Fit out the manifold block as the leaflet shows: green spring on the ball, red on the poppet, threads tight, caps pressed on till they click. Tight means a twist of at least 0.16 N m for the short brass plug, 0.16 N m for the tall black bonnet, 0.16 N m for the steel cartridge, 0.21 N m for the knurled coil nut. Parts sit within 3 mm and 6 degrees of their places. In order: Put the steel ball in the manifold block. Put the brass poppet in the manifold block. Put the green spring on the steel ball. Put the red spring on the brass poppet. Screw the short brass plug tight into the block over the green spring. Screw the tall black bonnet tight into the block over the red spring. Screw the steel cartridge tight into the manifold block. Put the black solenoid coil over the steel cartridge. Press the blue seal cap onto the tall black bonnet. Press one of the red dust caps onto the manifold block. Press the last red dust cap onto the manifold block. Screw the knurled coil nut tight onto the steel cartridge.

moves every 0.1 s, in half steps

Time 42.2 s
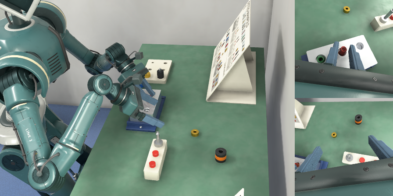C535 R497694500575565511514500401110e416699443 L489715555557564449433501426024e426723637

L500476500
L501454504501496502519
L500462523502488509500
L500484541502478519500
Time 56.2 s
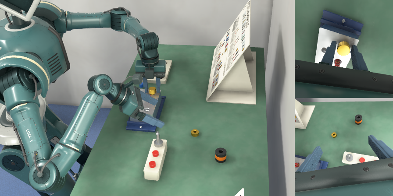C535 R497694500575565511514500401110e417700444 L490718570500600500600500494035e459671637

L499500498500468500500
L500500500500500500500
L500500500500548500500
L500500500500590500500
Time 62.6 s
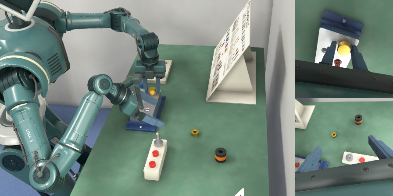C535 R497694500575565511515500401110e417700444 L490718570500600500600500495035e459672637

L500500500500468500500
L500500500500502500500
L500500500500550500500
L500500500500588500500
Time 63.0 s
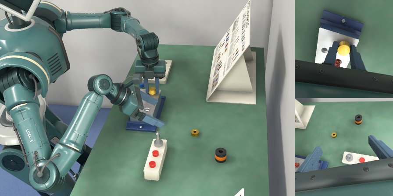C535 R497694500575565511514500401110e417700444 L490718570501600500598500479028e459672637

L500500500500606500500
L500500500500610500500
L500500500498610501500
L500500500500610503500
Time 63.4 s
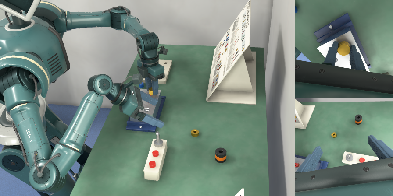C535 R497694500575565511514500401110e417700444 L490718570500600500552500415028e459670638

L500500500500610500500
L498500501500610500500
L498500501500612500500
L498500501500612500500
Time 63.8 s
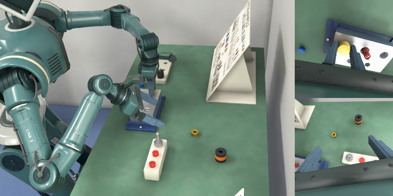C535 R497694500575565511514500401110e417700444 L490718570501600500473500404028e459668638

L498500501500610500500
L498500501500608500500
L498500501500610503500
L498500501500612503500
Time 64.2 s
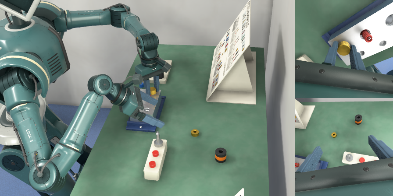C535 R497694500575565511514500401110e417700444 L490718570500600500411501454028e460667638

L498500501500610500500
L498500501498610501500
L498500501498610501500
L500500503500610500500
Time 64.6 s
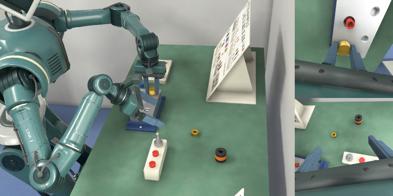C535 R497694500575565511514500401110e417700444 L490718569501600500406501533028e460666638

L500500503501610502500
L500500503501610502500
L501500502500612500500
L501500502501610502500
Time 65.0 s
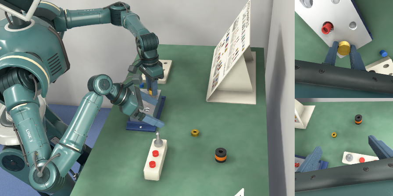C535 R497694500575565511514500401110e417700444 L490718570501600500460500592028e460665638

L501500502501610502500
L501500502498608501500
L501500502500610500500
L501500502500610500500
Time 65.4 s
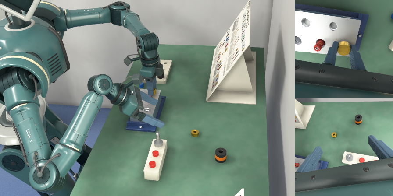C535 R497694500575565511514500401110e417700444 L490718570500600500539500592028e460665638

L500500500500610500500
L500500500500604500500
L500500500500566500500
hold
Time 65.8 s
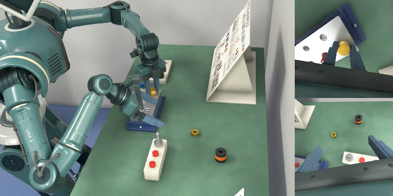C535 R497694500575565511515500401110e417700444 L490718570501600500584499554028e460664638

hold
hold
L500500500500488500515
L500500500500470500507
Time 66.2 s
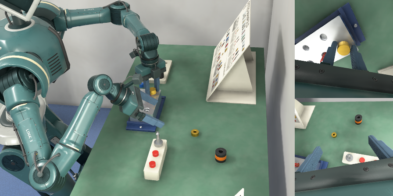C535 R497694500575565511514500401110e417700444 L490718570500600500580499559037e460664638

L500500500500436500500
L500500500500406500500
L500500500500390500500
L500500500500388500500
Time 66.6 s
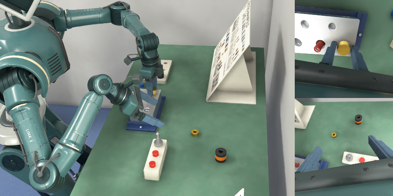C535 R497694500575565511514500401110e417700444 L490718570500600500524500597035e460665638

L500500500500388500500
L500500500500388500500
L500500500502388499500
L500500500502386499500
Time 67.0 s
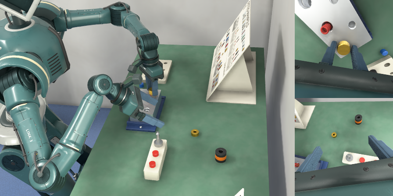C535 R497694500575565511514500401110e417700444 L490718570500600500444500583035e460665638

L500500500500388500500
L500500500500388500500
L500500500500388500500
L500500500502388499500
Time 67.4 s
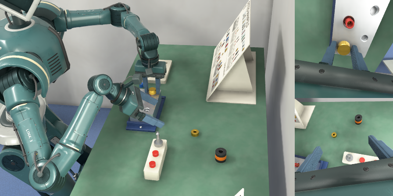C535 R497694500575565511514500401110e417700444 L490718570500600500401500514035e460666638

L500500500502386499500
L499500498500388500500
L500500500500388500500
L500500500502388499500
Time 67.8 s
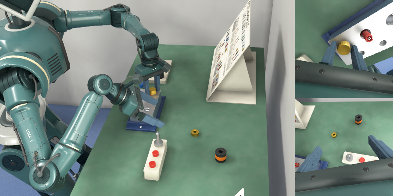C535 R497694500575565511514500401110e417700444 L490718570500600500417500444035e460667638

L500500500502388499500
L500500500500388500500
L500500500500388500500
L500500500502386499500
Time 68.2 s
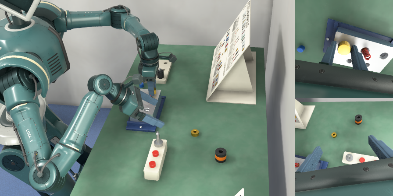C535 R497694500575565511515500401110e417700444 L490718570500600500496500400035e459669638

L500500500502388499500
L500500500500388500500e500500500
L500500500500388500500
L500500500502388499500
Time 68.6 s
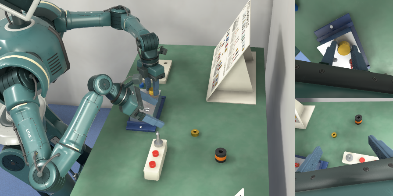C535 R497694500575565511515500401110e417699444 L490718570500600500571500430035e459669638

L499500498502386499500
L500500500500390500500
L500500500500410500500
L500500500500436500481
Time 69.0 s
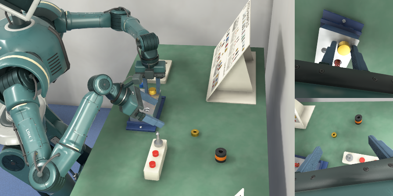C535 R497694500575565511515500401110e417699444 L490718570500600500600500495035e459671637

L500500500500468500500
L500500500500502500500
L500500500500548500500
L500500500500588500500
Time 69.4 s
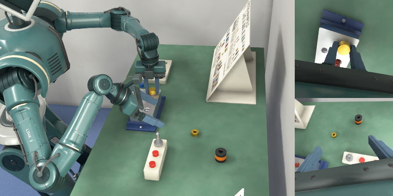C535 R497694500575565511514500401110e417699444 L490718570500600500598500480028e459671637

L500500500500608500500
L500500500500612500500
L500500500500610500500
L500500500498610501500
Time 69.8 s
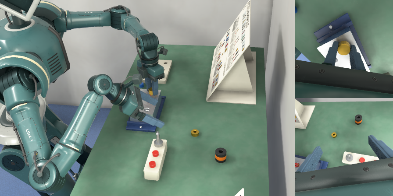C535 R497694500575565511514500401110e417699444 L490718570501600500552500415028e459669638

L500500500500610503500
L500500500500610500500
L500500500500610500500
L500500500500610500500
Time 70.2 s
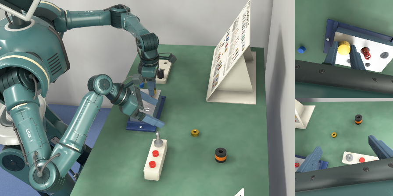C535 R497694500575565511514500401110e417699444 L490718570500600500473501404028e460668638

L500500500500610500500
L500500500498610501500
L500500500498610501500
L500500500500610500500
